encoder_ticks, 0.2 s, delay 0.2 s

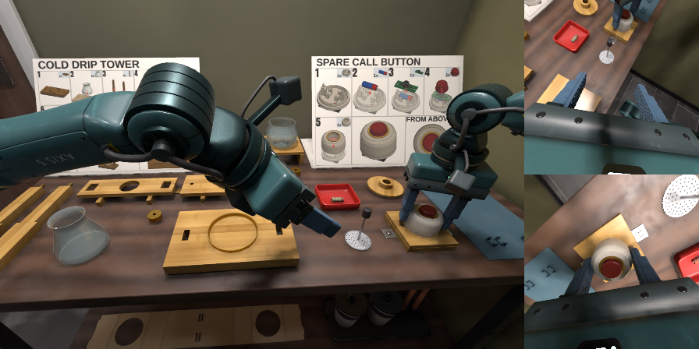R joints -40 127 35 105 -66 73 54, 438 -324 43, 0 0 -100, 34 94 0, 59. L joints 94 26 -72 122 -99 65 -149, 363 -80 148, 25 -66 -71, -94 -34 0, 78. Torso joints 157. Base. Camera 118 -4 364, 83 -4 -56, -4 -100 0
1592,3490,2443,3241,1302,2881,2664,59,3113,2344,1224,3441,922,2784,351,78,157,0,0,2048

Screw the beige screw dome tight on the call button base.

1600,3499,2429,3238,1312,2872,2756,52,3113,2344,1224,3441,922,2784,351,78,157,0,0,2048
